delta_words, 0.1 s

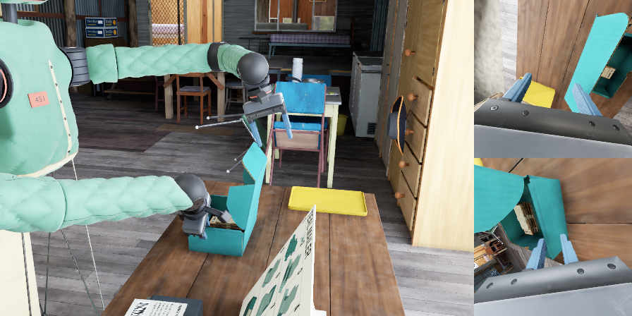R -84 561 1109, 13 77 62, -15 63 -76, 29. L 111 335 1240, 32 95 -6, -93 33 19, 81. Base. Camera 646, 0 30 95, 100 -1 0

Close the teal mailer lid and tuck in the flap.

R left 1 down 8 away 1 tipaway 1 L left 16 down 35 away 4 tipaway 2 tipleft 7 B500500500
